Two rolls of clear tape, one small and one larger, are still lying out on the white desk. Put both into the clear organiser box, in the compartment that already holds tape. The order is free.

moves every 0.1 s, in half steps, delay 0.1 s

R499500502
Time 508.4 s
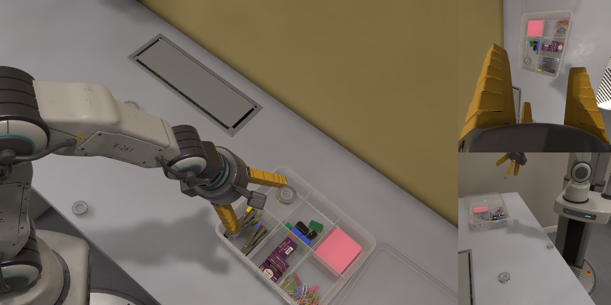C558 R532720363550585519471537412101e453625334

R495504509
R489508519502496501500
R475518536501494503500
R457528554502490508500
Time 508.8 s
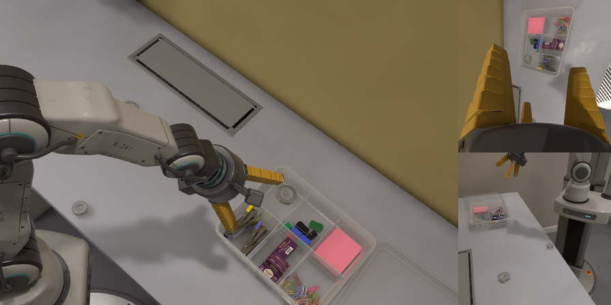C558 R530721365549585520472537411101e453626334

R444536565500488512500
R435540569498486515500
R428542569497484517500
R422542568497484517500
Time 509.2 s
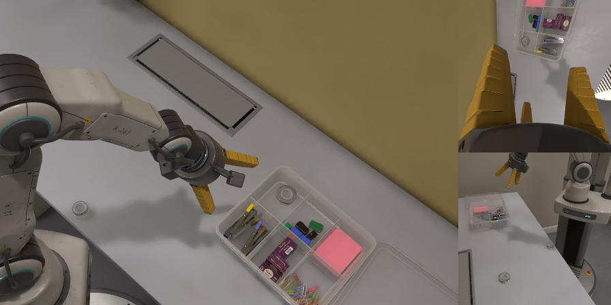C558 R518729378539589524477534409101e455626339

R418542563496484514500
R415542560498484511500
R414544554499484509500
R412544549500484507500
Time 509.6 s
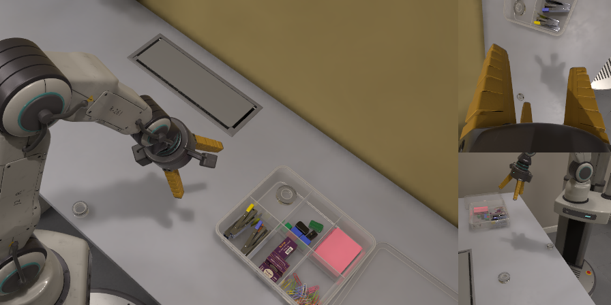C558 R501738390527593526485531406101e456628346

R409546542500484507500
R405548537500484507500
R404550530498484508500
R404550523494484510500
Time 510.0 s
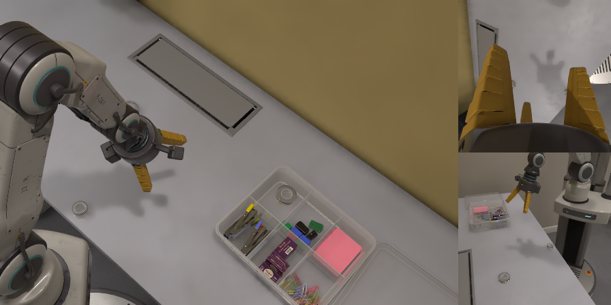C558 R482748397519594528495530405101e455631355

R404552514489484512500
R404556507484484512500
R407560502482484511500
R409562494481486510500
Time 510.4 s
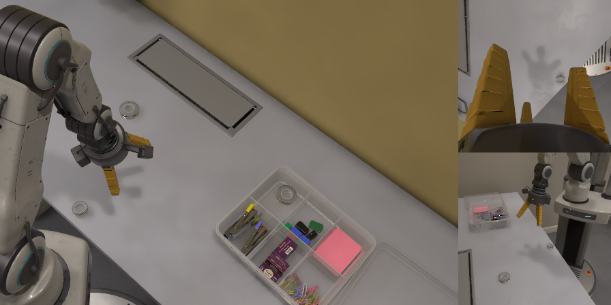C558 R463760399508597521504520402101e452636368

R417566484482488508500
R425570478483488506500
R441570475485492505500
R457564478489496503500
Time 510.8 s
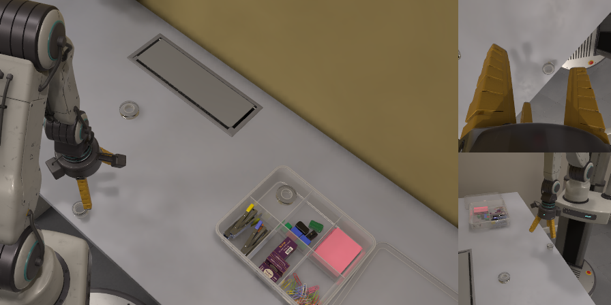C558 R445777395501600506513506401101e444650388

R474550481
R489532487497502501500
R498516492
R501506498
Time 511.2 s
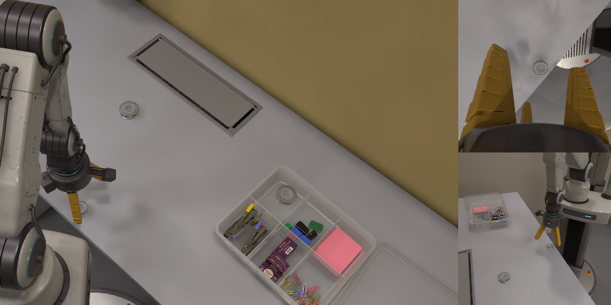C558 R442785392500600503512503401101e442658394

R500502500
hold
R500500500500500500466
R499506497
R498516492497498501500
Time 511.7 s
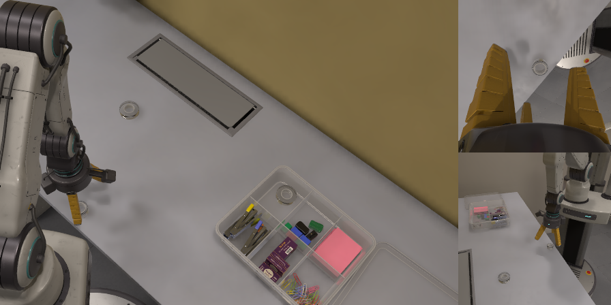C558 R442785391500600503512503401101e442658395

R495532488496498500500
R495544488496498500500
R498546492497498501500
R500538496497498501467
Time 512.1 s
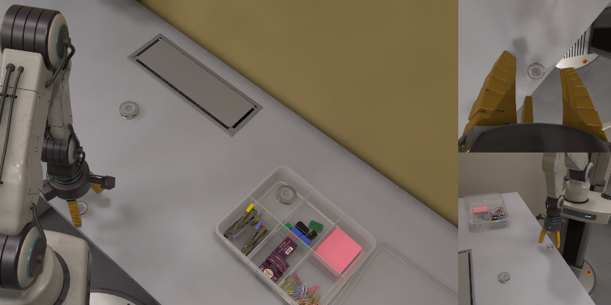C558 R441792389500600501514501401077e442665399

R499526497
R500516500
R500510500
hold
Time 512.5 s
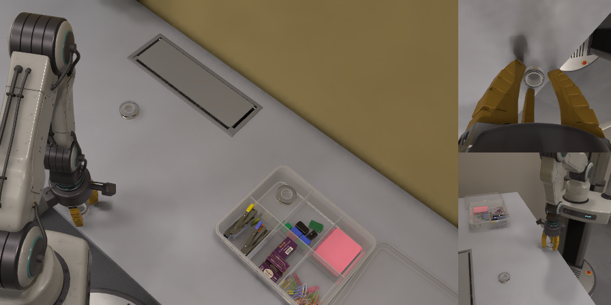C558 R440798389500600500515500401045e442672403

hold
R502498501500500500482
hold
R500500500
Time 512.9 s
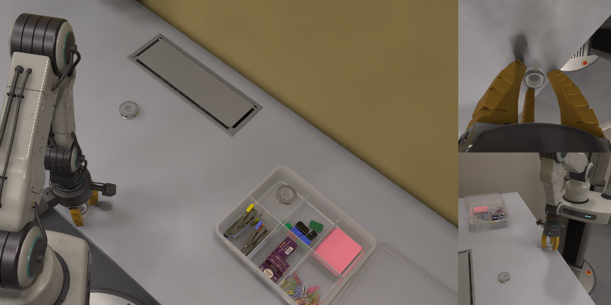C558 R440798389500600500515500401045e442673403

hold
hold
hold
hold
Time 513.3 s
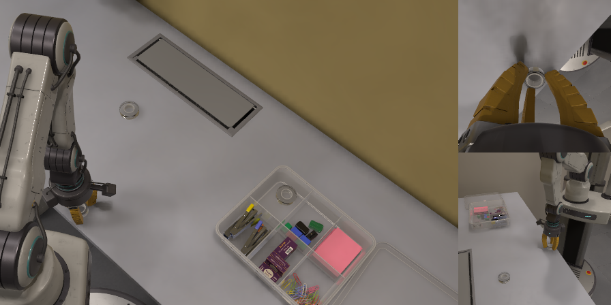C558 R440798389500600500515500401035e442673403

hold
hold
R501502498500500500493
hold
hold
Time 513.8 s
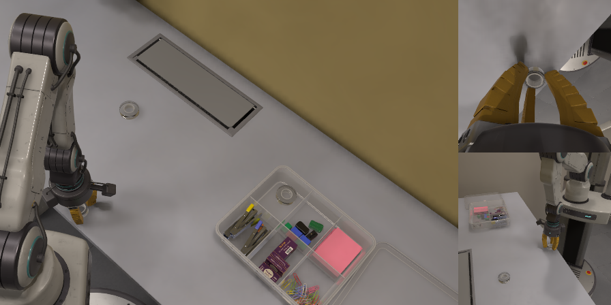C558 R440798389500600500515500401035e442673403

hold
R502502501
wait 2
R501488503
R506472506500504500500
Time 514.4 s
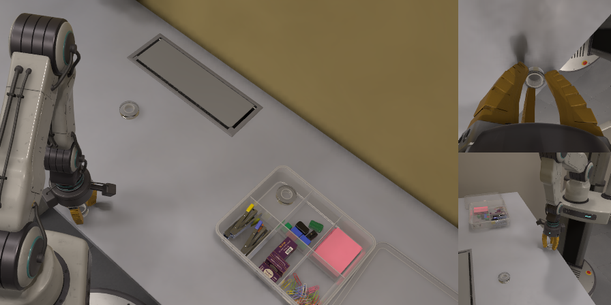C558 R440798389500600500515500401034e442671403

R522452515503512499500
R537438524505520499500
R553438524508526498500
R564450521511532497500
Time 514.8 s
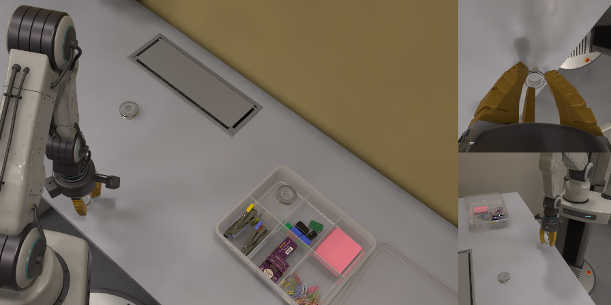C558 R445789392500600502506502400034e446662397

R571462518513532498500
R572470516514532496500
R573476514515532495500
R575478511516532496500
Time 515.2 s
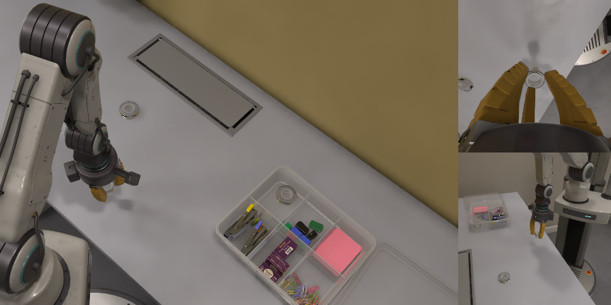C558 R459779396504599511482511402034e456652387

R576482509517532494500
R577484507517530494500
R579486506516530493500
R582488506516530493500
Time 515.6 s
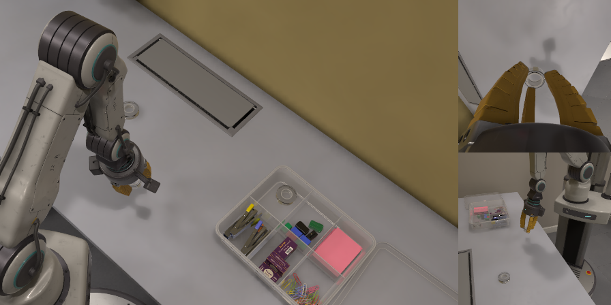C558 R477775398513597522458526413034e466650379

R587490506516532493500
R592492504513532494500
R597494503511532497500
R601494500507534500500
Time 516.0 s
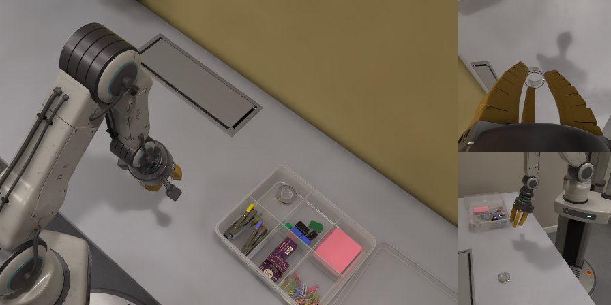C558 R493773400522594528442535427034e473650375

R602498499500532507500
R602500499493530512500
R598502498490528517500
R593504495486526520500
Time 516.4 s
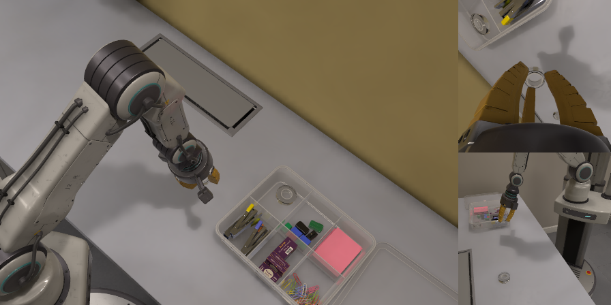C558 R518772400523595521422531445034e484655370

R588506495485524522500
R585508496485522522500
R578512496486520520500
R572512495487516518500
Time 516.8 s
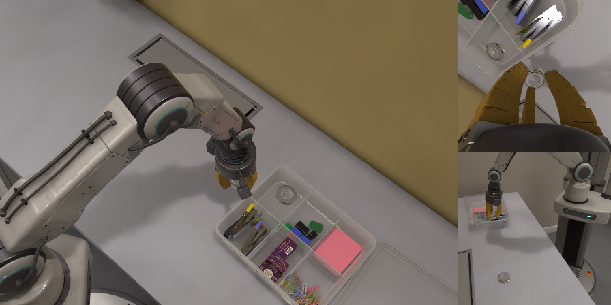C558 R537774399509599507410511458034e495668369

R565512496489514515500
R560514495492514514500
R555514497494512510500
R541512496496508507500
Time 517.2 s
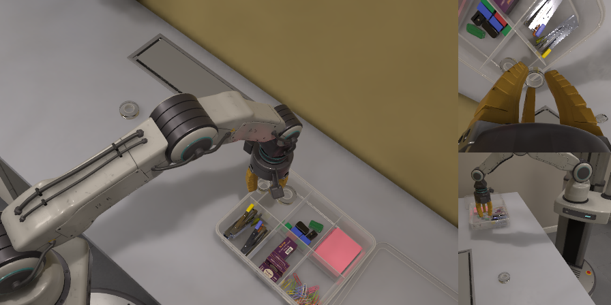C558 R549777398498600499406498467034e502681369

R526508499498506503500
R512504500
R504500500500500500500
hold
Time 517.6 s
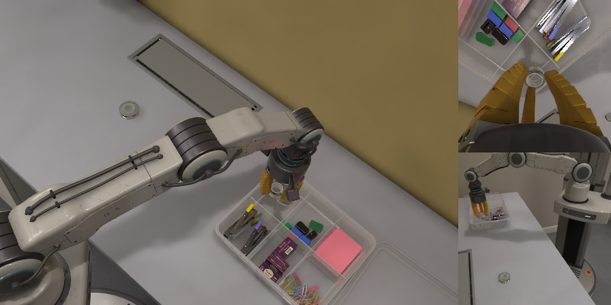C558 R556779397494600497404494471034e506694368

hold
R497500501
hold
R496502502
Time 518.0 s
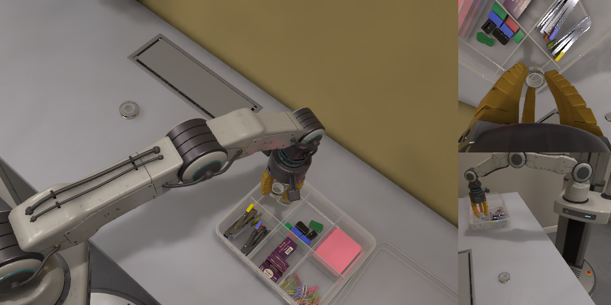C558 R556779397494600497404494471034e506694368

R495508504
R494518506
R494532506
R495540504
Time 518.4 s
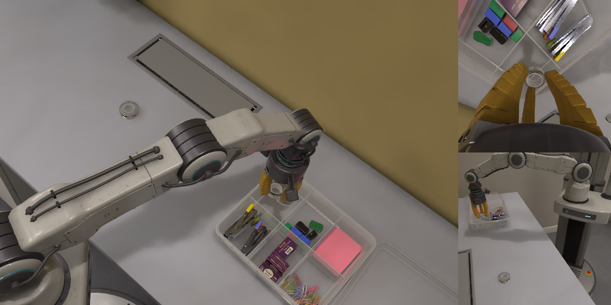C558 R555781398494600497405493471034e506695369

R496544502
R499540502
R500534500
R500530500
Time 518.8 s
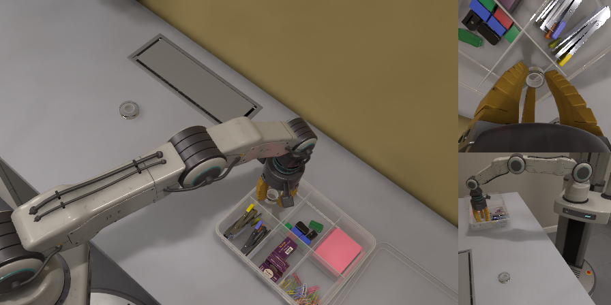C558 R555790399494600497405493471034e506702370

R500526500
R497522501
R499512502
R499506502
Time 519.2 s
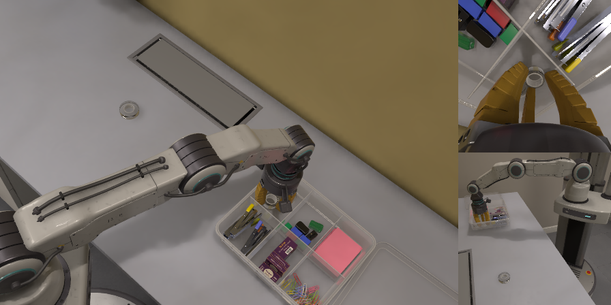C558 R555797399494600497405493471034e506708370

R500502500
hold
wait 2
R497500501500500500514
R497500501500500500507
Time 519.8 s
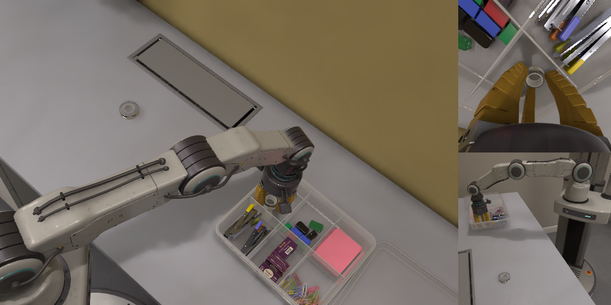C558 R555797399494600497405494471034e506709370

hold
hold
hold
hold
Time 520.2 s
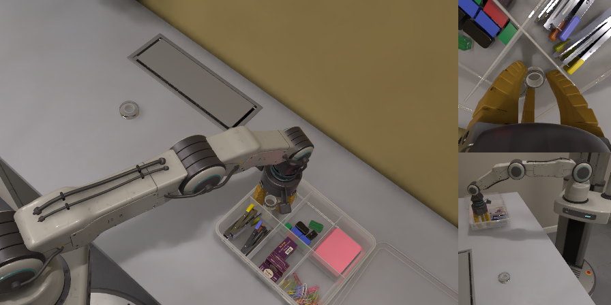C558 R555797399494600497405494471040e506709370

hold
hold
hold
hold
hold
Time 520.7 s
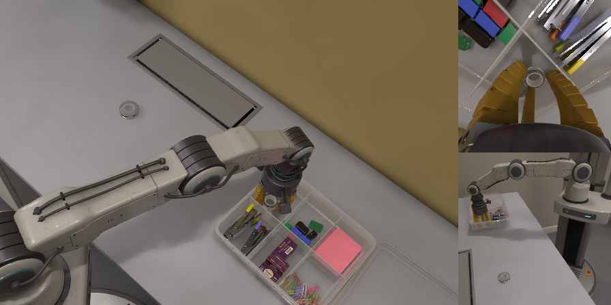C558 R555797399494600497405494471040e506709370

R497498501
hold
hold
hold
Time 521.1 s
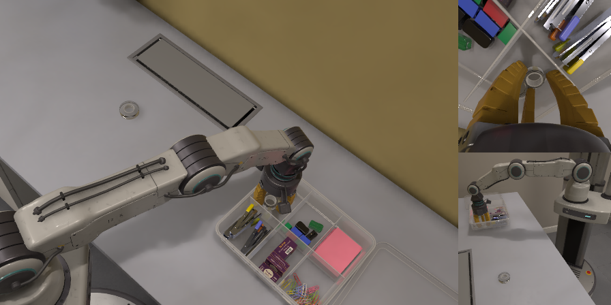C558 R555797399494600497405494471040e506708370

hold
hold
R498488499
R498476499
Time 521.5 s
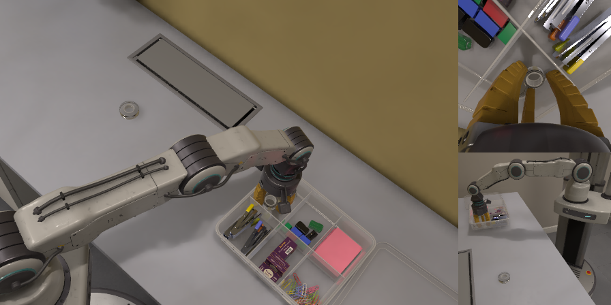C558 R555797399494600497405494471040e506708370

R500462500
R499454502
R499444502
R494440503500498500540
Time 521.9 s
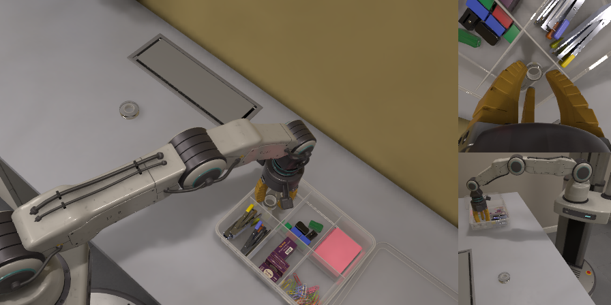C558 R555788399494600497405494471040e506699370

R479446513503494495540
R462456526507492488540
R449464537509488484540
R438472543514486480540
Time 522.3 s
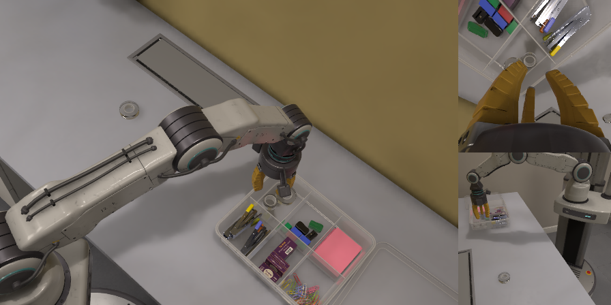C558 R551778402499600500405499467040e502685371

R431480548517484478536
R428486549518482476500
R427490550520482477500
R424492551519482479500
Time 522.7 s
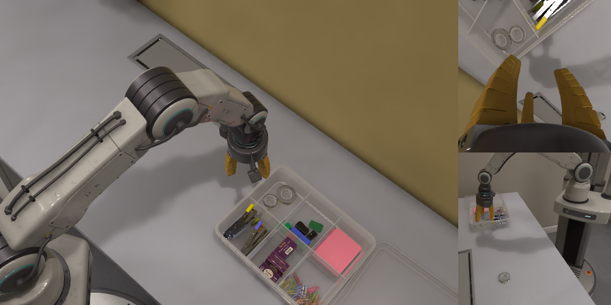C558 R537774412515598512412519457071e491667374

R421494556518480480500
R418496559516478484500
R412500560513478489500
R411502559507478495500
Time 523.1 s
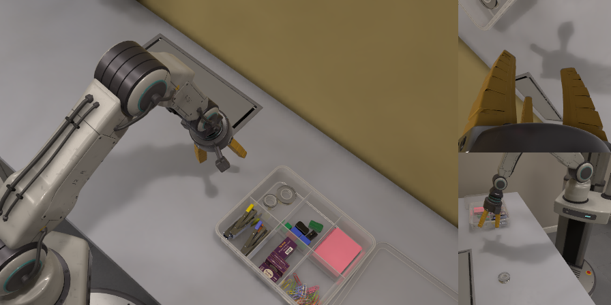C558 R518772425526592531425539447082e478660381

R411506559500478500500
R411508559496478502500
R409510558493476505500
R409512558490476506500
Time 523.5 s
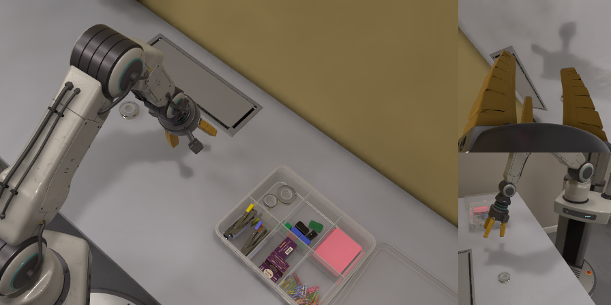C558 R502773436522591535433540437082e471660386

R410516557489478507500
R411518555487478506500
R412522553488478505500
R412528553491480504500
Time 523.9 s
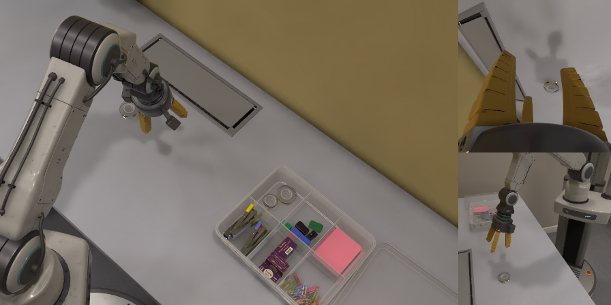C558 R483777448512595530444531423082e461665394

R418530550494482503500
R432528542495484501500
R450526531497488501500
R467520521497492501500
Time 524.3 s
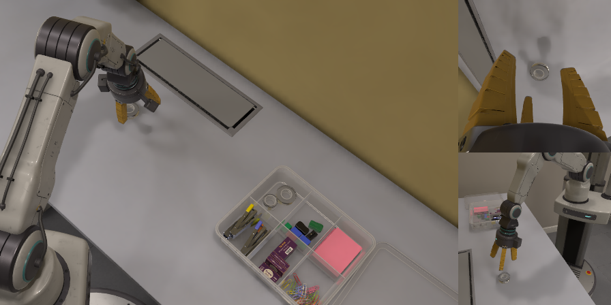C558 R466783458506597525455525414082e452673402

R481510510
R492504502
R497500501
hold
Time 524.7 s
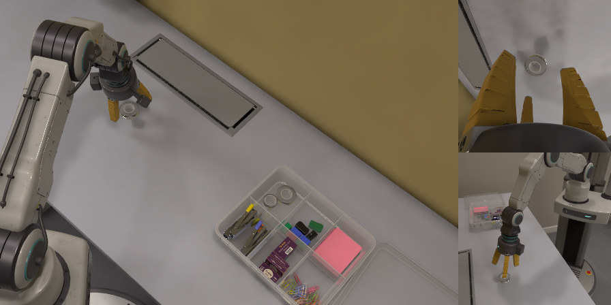C558 R461786461505597523458523412082e449677404

hold
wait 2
R503500499
hold
hold
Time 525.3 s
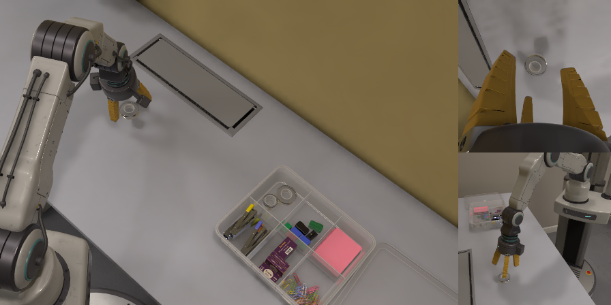C558 R461786461505597524458523412082e449677404

hold
R502508504489500503500
R503518506476500505500
R504532509472500505500
R503538511472500505500
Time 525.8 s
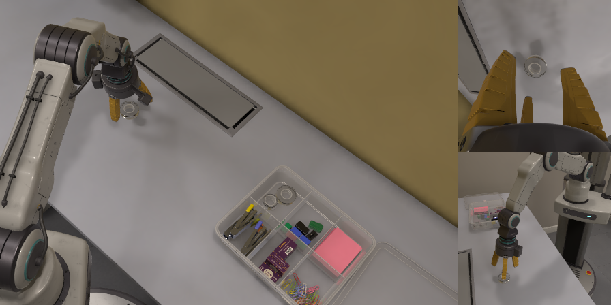C558 R462788462503599515457515411082e450682406

R503540506479500504500
R502538501490500501477
R500528500
R500516500
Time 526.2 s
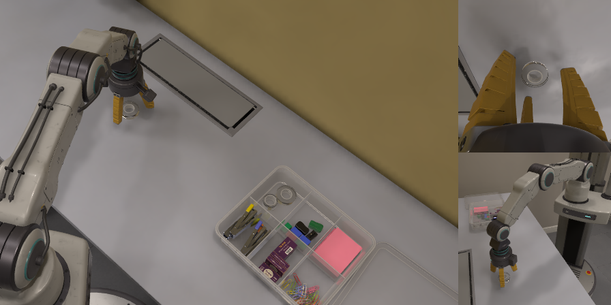C558 R462797464500600500457500410082e451699409

R500506500
hold
R500500500500500500500
R500498500500500500482
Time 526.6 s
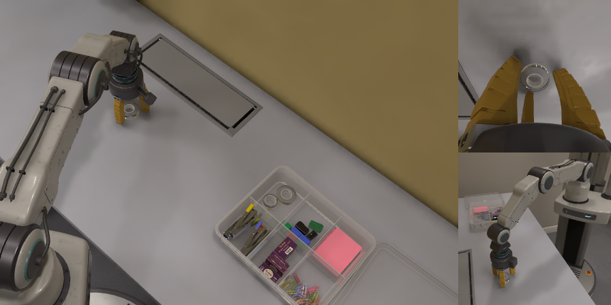C558 R462799464500600500457500410061e451701409

hold
hold
hold
hold
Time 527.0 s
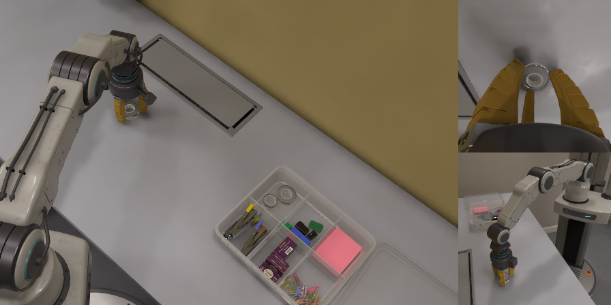C558 R462799464500600500457500410050e451701409

hold
R500502500500500500493
R500502500500500500504
hold
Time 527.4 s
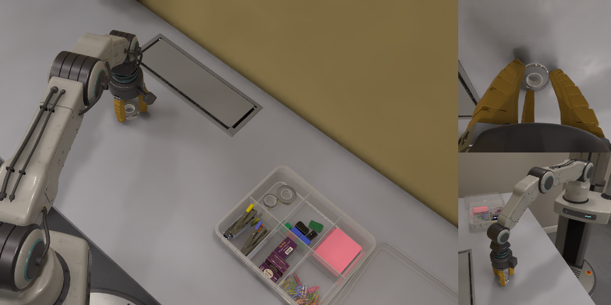C558 R462799464500600500457500410050e451702409

hold
hold
hold
hold
R503488499
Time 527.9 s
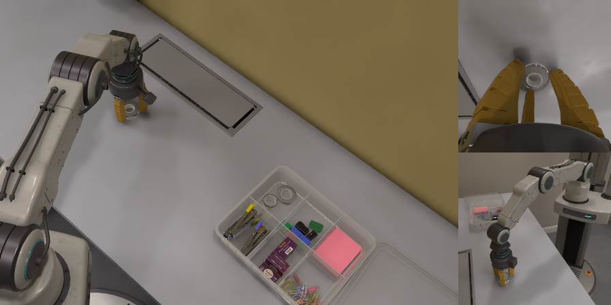C558 R462799464500600500457500410049e451702409

R506470497503500499500
R520446489510504499500
R536430477516508496500
R557430466524514495500
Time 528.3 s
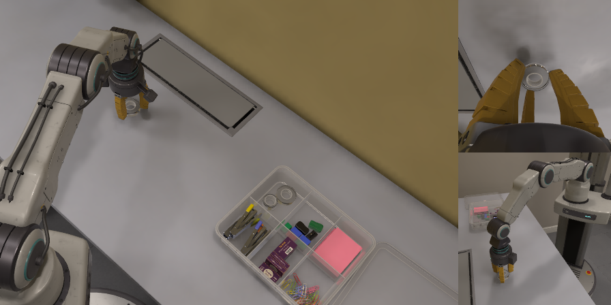C558 R464793463501600503456503410049e452693408

R571442457527516493500
R578454453526518492500
R582464450526520492500
R587472449527522490500
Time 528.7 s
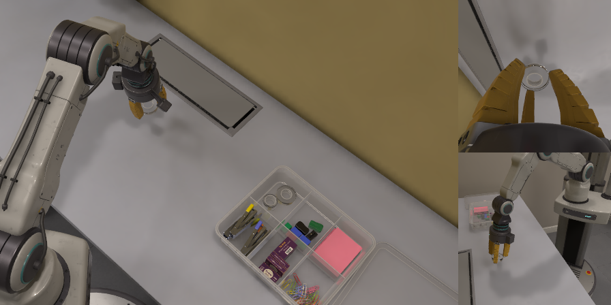C558 R478779454508597522447523418049e458671399

R591478446523522488500
R592482444517522491500
R593484443510522494500
R593488443505522496500
